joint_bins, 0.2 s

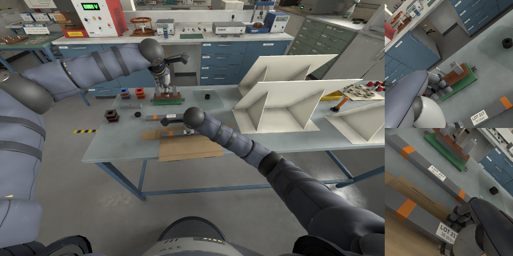R joints 49 11 -59 100 18 -94 55, 543 20 19, -1 -1 -100, 99 12 -1, 24, tips 14 27 124, 20 66 126, 4 66 125, -14 67 122, -27 62 109. L joints 99 29 -92 85 -115 76 -116, 659 117 181, 0 0 -100, -100 -9 0, 54, tips 15 -13 124, 21 -81 125, 4 -82 125, -12 -82 122, -28 -84 109. Torso joints 670. Base. Head 0 49. Camera 130 0 518, 66 0 -75, 0 -100 0

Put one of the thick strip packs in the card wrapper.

127 128 127 127 127 130 128 24 128 116 134 128 136 131 128 132 129 128 129 129 128 128 128 128 128 128 127 128 128 128 142 128 128 128 128 128 128 128 128 128 128 128 128 128 128 128 128 128 128 128 128 128
